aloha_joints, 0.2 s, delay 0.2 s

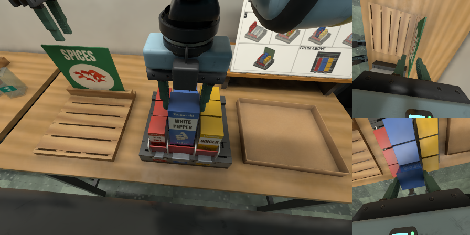R joints 141 13 -87 105 113 -92 93, 389 6 1052, 0 0 -100, -1 -100 0, 59. L joints 143 45 -98 76 -76 103 -58, 574 333 1087, 0 0 -100, 100 0 0, 28. Torso joints 383. Base. Camera 195 6 1275, 58 5 -81, 8 -100 0
[2.498, 0.777, -1.704, 1.321, -1.318, 1.804, -1.020, 0.25, 2.463, 0.236, -1.527, 1.836, 1.970, -1.603, 1.628, 0.54, 0.383, 0.000, 0.000, 0.000]

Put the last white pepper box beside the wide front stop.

[2.498, 0.778, -1.704, 1.321, -1.318, 1.804, -1.020, 0.25, 2.445, 0.237, -1.539, 1.851, 1.949, -1.587, 1.637, 0.48, 0.383, 0.000, 0.000, 0.000]
